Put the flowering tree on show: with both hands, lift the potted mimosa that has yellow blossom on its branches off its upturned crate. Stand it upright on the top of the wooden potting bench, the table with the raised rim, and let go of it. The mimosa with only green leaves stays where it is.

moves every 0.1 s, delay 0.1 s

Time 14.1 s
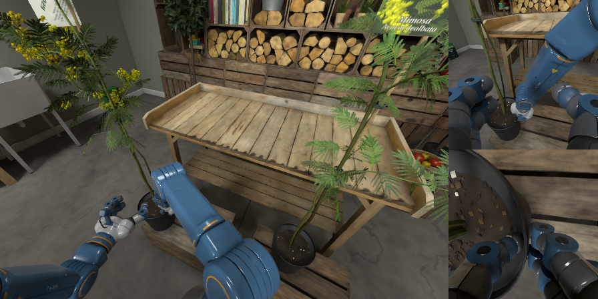C540 R426728385487596526590522463002t500489617i515514622m485512621e462610341 L426633332515517597599500485065t500545616i515457617m485457617e431554248

Rt500512491i500486492m500489494
Rt500517487i500483490m500486491
R502499499t500516488
R506499498500499500500
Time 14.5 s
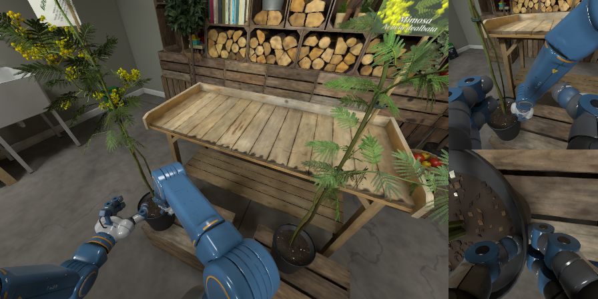C540 R426728385487596526590522463000t500489615i516512620m485510620e462611341 L426633332515518597599500485065t500545616i515457617m485457617e431554247

R509498497
R512498496500499499500i499484491m500489493
R512497497500498499500
R511497498500497499500
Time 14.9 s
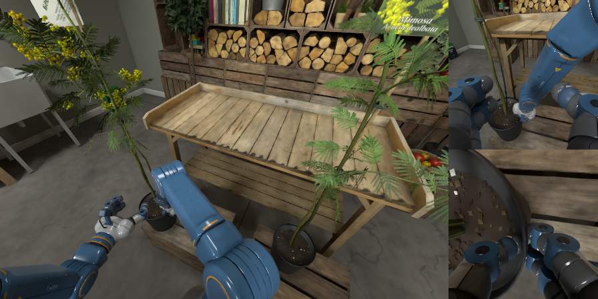C540 R429728384487596526591522465000t500489615i515512620m485508619e462609341 L426633332515518597599500485065t500545616i515457617m485457617e431554247

R509498498
R506498499
hold
hold
R507498499501499500500
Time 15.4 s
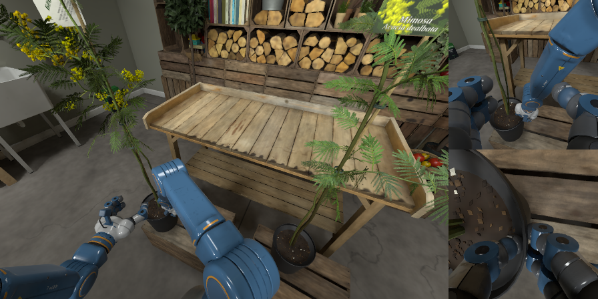C540 R431728383487596525592521466000t500489615i515511620m485508619e463608342 L426633332515518597599500485065t500545616i515457617m485457617e431554247

R511498498501498500500
R517498497500496499500i500483490m501491495
R520498497500494500500
R526498498500493500500
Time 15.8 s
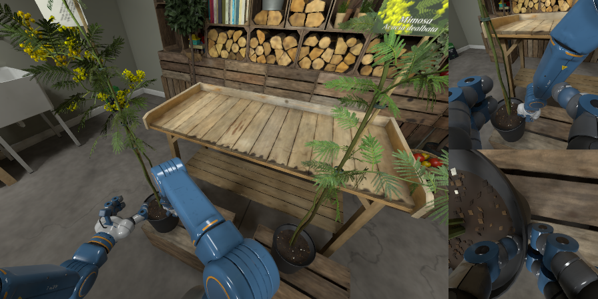C540 R434728383486596525593522470000t500489615i515512620m484508619e463606342 L426633332515518597599500485065t500545616i515457617m485457617e431554247

R530498499500492499500 L501500501
R532498501500491499500 L504501508
R531498503500491500500 L507502517
R531498506500490500500 L510504528500499500500
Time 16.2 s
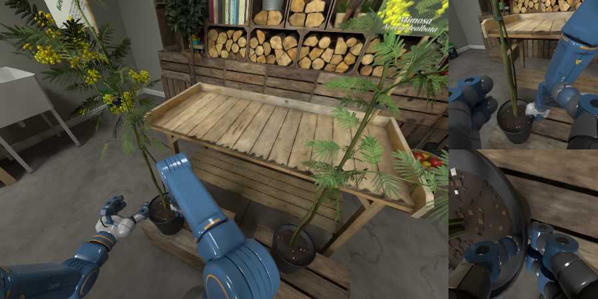C540 R445728382483596523596522481000t500489615i515511620m484508619e467604345 L426634334515517597599500485065t500545616i515457617m485457617e431555248

R530498508500490499500 L512505537
R530498511500489499500 L513507540
R528499512500488499500 L513507539
R525500513500488500500 L512506535
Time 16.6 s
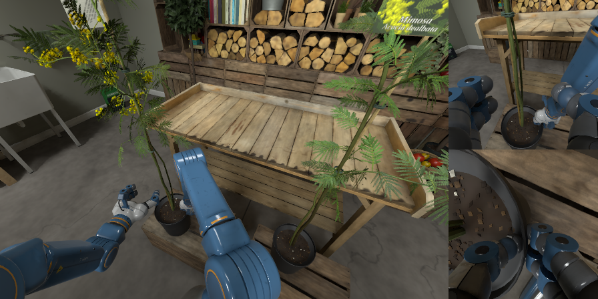C540 R456728385479596520597522496000t500489615i515511620m485508619e480603352 L431636349514517597599500485065t500545616i515457617m485457617e435561256

R521500515501488500500 L512505532
R520499522502488499500 L511505533500499500500
R518498525501487499500 L511506537
R514498525500488500500 L512506535
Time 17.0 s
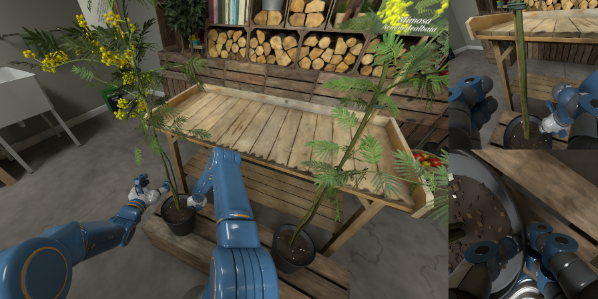C540 R464728391476596516597522514000t500489615i516511620m484508619e508609358 L436639365514517597599500486065t500545616i515457617m485457617e439569264

R510498522501492501500 L509504527
R505498515501496501500 L506502517500499501500
L503501507
R501498505501500500500
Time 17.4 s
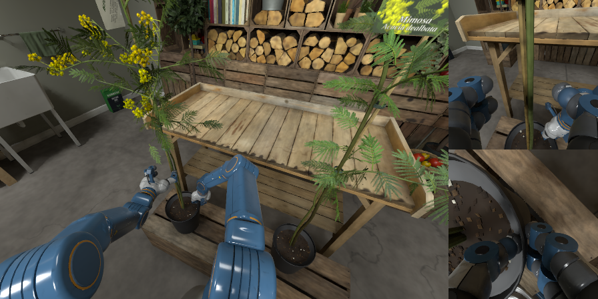C540 R467728399474596512594522527000t500489615i516510620m484509619e520619357 L440641377513517598599500487065t500545616i515457617m485457617e444577270

hold
hold
R501498504501499500500 L504502505500498500500
R501498503501497500500 L508504511500496500500
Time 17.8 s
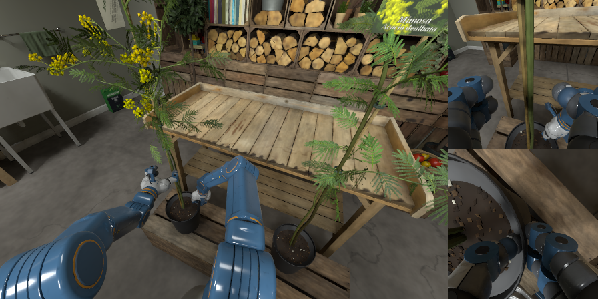C540 R467728399474596512594522527000t500489615i516510620m484509619e520619357 L440641377513517598599500487065t500545616i515457617m485457617e444577270

R501498502501496501500 L509505519500496500500
R501498502501495501500 L507505525
R501498501501495500500 L505505525500499500500
R501498501501495500500t500516488i498484490m502491495 L503503521
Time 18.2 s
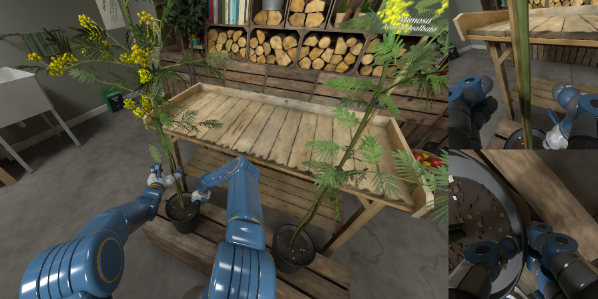C540 R467728399473596510592522533000t500489615i516510620m484509619e521620357 L443643385508517598600500492065t500545616i515457617m485457617e448584273

R500498500501496500500 L502502515
L500501510
R501499500500498500500i498482489 L500500505
hold
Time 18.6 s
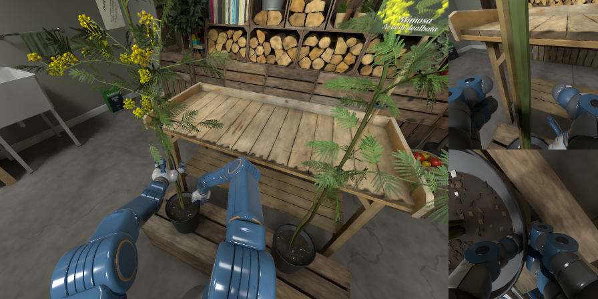C540 R467728399473596510590522538000t500490615i515512621m484508619e522621356 L444645392508518598600500492065t500545616i515457617m485457617e450592276

hold
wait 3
Lt500495500i500505500m500505500
hold
Lt500495500i500505500m500505500
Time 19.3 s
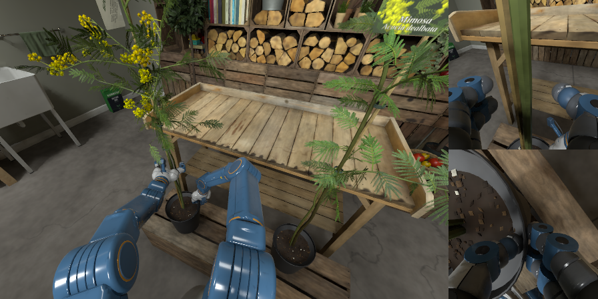C540 R467728399473596509590522539000t500490615i515512621m484508619e522621356 L444645393508517598600500492064t500544616i515457617m485457617e450592276

Lt500495500i500505500m500505500
Ri498481488m503492495 Lt500495500i500505500m500505500
Lt500495500i500505500m500505500
Lt500495500i500505500m500505500
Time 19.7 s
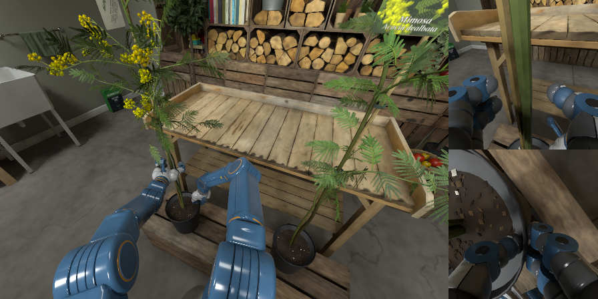C540 R467728399473596509590522539000t500490615i515512621m484508619e522621356 L444645393508517598600500492052t500538616i515463617m485463617e450592276

Lt500495500i500505500m500505500
R501498500 Lt500495500i500505500m500505500
Rm502493496 Lt500495500i500505500m500505500
Lt500495500i500505500m500505500
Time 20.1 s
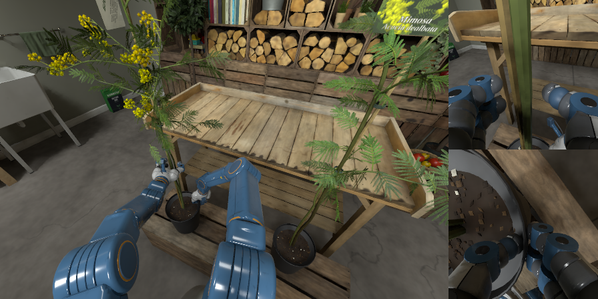C540 R467728399473596509590522539000t500490615i515512621m485508619e522621356 L444645393508517598600500492041t500533616i515469617m485469617e450592276

Lt500495500i500505500m500505500
Lt500495500i500505500m500505500
Lt500495500i500505500m500505500
Lt500495500i500505500m500505500
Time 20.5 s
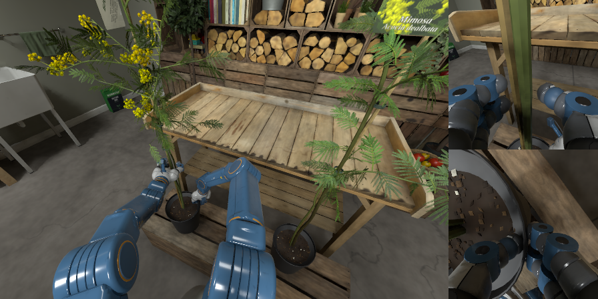C540 R467728399473596509590522539000t500490615i515512621m484508619e522621356 L444645393508517598600500492030t500527616i515474617m485474617e450592276

Lt500495500i500505500m500505500
Lt500495500i500505500m500505500
Lt500495500i500506500m500506500
Lt500495500i500506500m500506500
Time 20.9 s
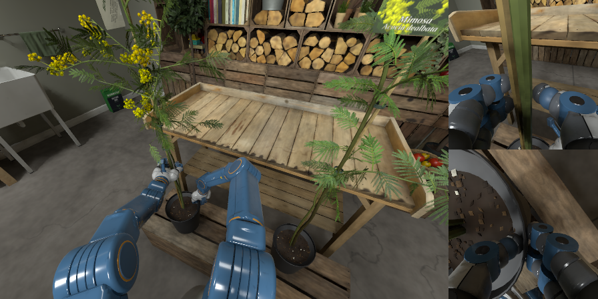C540 R467728399473596509590522539000t500490615i515512621m484508619e522621356 L444645393508517598600500492020t500521616i515479618m485479618e450592276

Lt500495500i500506500m500506500
Lt500495500i500507501m500507501
Lt500494500i500507502m500507502
Ri498480487m503494497 Lt500494500i500508501m500508501
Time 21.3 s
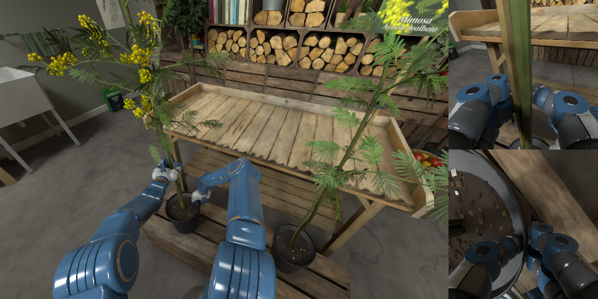C540 R467728399473596509590522539000t500490615i515512621m484508619e522621356 L444645393508517598600500492008t500516616i515485619m485485619e450592276

Lt500494500i500507499m500507499
Lt500498499i500505498m500503498
L502500500t500496497i500505497m500507496
Lt500491493i500509495m500511494
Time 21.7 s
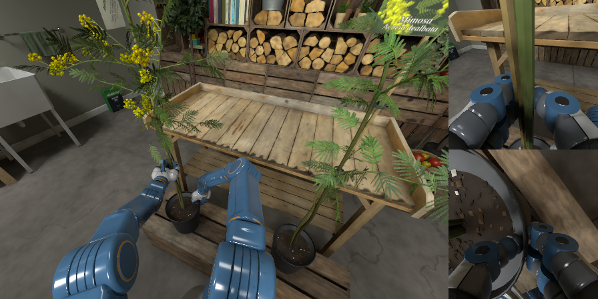C540 R467728399473596509590522539000t500490615i515511621m485509619e522621356 L444645393508517598600500492000t500511617i515490620m485488621e450592276

Lt500486489i500514491m500515491
L502499499t500488490
R501496500 L502498499i500513493m500514493
R500494500 L502496499m500513493
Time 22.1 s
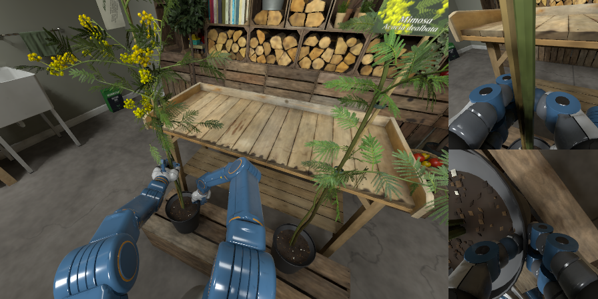C540 R467728399473596509590522539000t500490615i515512621m485509619e522621356 L444645393508517598600500492000t500508614i515493619m485492619e450593276

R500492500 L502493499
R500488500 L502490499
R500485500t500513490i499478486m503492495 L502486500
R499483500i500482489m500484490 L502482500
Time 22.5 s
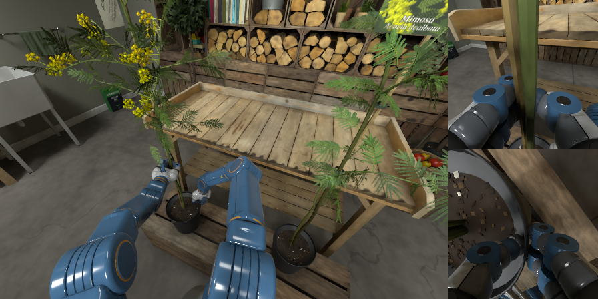C540 R468726398473596509590522538000t500493614i515513621m484511620e523619356 L444644392508519598600500492000t500509614i515493619m484492619e450591275

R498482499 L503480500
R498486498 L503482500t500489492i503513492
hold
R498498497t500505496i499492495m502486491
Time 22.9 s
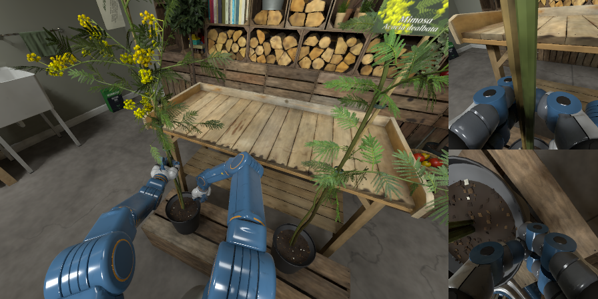C540 R468721399473596510590521539000t500499609i517503616m483507618e524615357 L444641392508519598600500492000t500508613i512492619m483491619e450589275

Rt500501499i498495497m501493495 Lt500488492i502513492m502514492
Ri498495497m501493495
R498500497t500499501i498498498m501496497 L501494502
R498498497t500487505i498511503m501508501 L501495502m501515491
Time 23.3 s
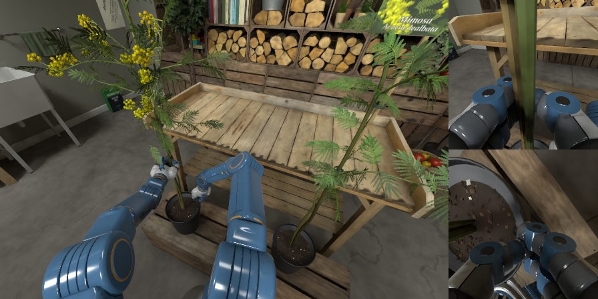C540 R468721399473596510589521539000t500499609i517503616m483505617e524615357 L444641392508518598600500491000t500508614i513492619m483491620e450588275

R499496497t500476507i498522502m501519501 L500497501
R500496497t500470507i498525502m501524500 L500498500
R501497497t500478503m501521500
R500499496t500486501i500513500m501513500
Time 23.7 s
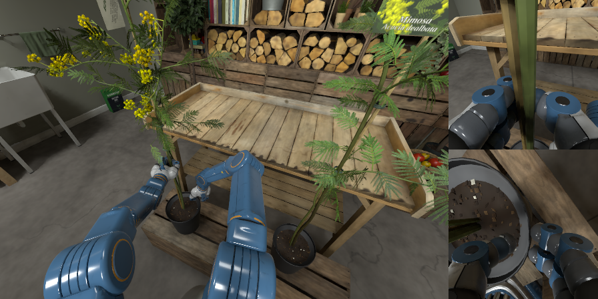C540 R467719399473596509589522539014t500480615i515517618m484518618e524613357 L444641392508518598600500492000t500508614i513492619m483491620e450589275

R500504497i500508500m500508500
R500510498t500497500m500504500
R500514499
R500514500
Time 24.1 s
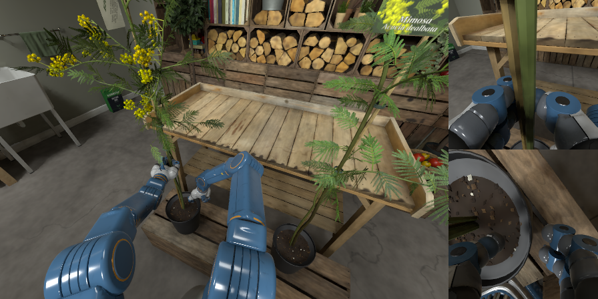C540 R467722398473596509589522539041t500467616i515530618m485531618e524614357 L444641392508517598600500492000t500508614i513492619m483491620e450588275

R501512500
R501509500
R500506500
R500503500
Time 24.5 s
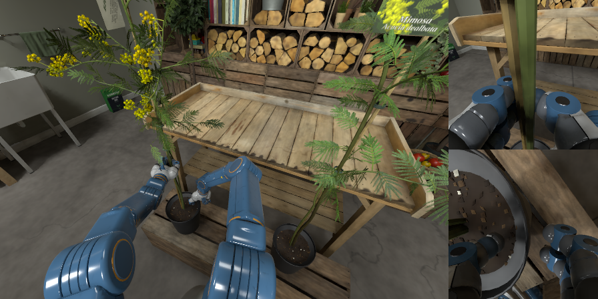C540 R467727398473596509589522539042t500467616i515531618m485532618e523620356 L444641392508517598600500492000t500508614i513492619m483491620e450588275

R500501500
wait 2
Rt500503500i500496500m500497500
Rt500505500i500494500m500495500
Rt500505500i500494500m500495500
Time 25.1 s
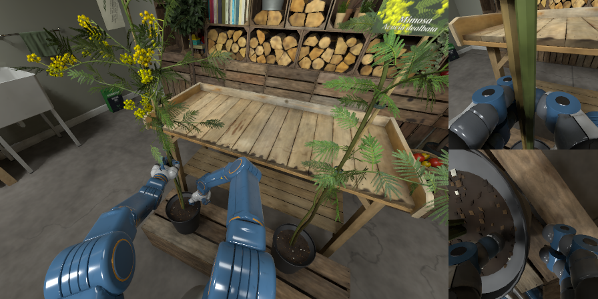C540 R467728398473596509589522539041t500467616i515531618m485531618e523621356 L444641392508517598600500492000t500508614i513492619m483491620e450588275

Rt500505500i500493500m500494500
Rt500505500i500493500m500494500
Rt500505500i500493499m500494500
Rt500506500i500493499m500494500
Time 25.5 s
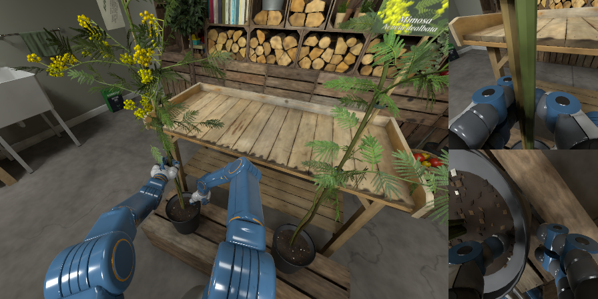C540 R467728398473596509589522539027t500474616i515523618m485525618e523621356 L444641392508517598600500492000t500508614i513492619m483491620e450588275

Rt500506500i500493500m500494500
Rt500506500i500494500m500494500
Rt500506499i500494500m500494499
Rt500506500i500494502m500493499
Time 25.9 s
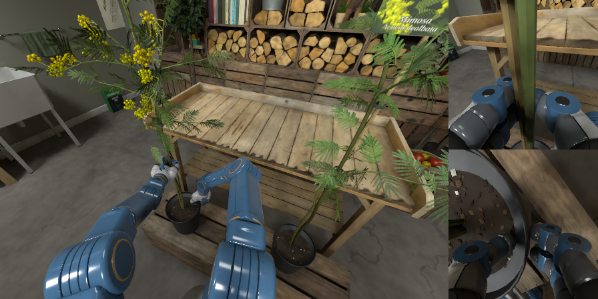C540 R467728398473596509589522539014t500480616i515516618m485518618e523621356 L444641392508517598600500492000t500508614i513492619m483491620e450588275

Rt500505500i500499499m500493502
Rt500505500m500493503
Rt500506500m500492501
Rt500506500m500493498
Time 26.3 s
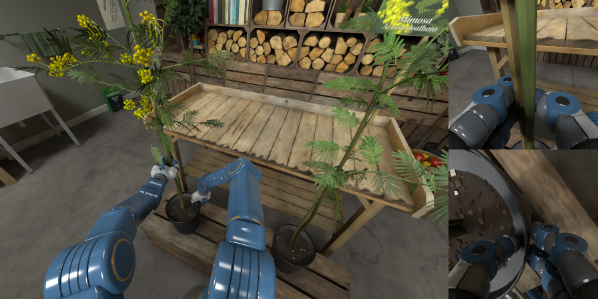C540 R467728398473596509589522539005t500486616i515516619m485513621e523621356 L444641392508517598600500492000t500508614i513492619m483491620e450588275

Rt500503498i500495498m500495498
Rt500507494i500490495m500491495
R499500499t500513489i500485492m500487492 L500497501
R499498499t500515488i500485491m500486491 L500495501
